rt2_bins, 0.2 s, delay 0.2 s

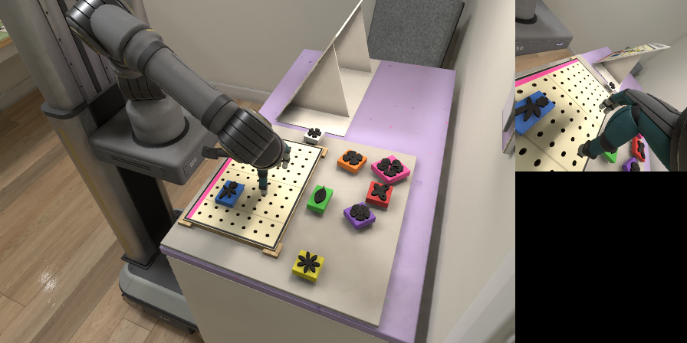R 430 -118 89, 0 0 -100, 1 100 0, 68, tips 13 -1 105, 17 79 106, 3 79 106. Camera 645 -577 608, -34 62 -70, 91 41 -7

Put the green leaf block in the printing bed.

0 144 133 125 128 127 126 40 128 128 128 128 128 128 128 128 128
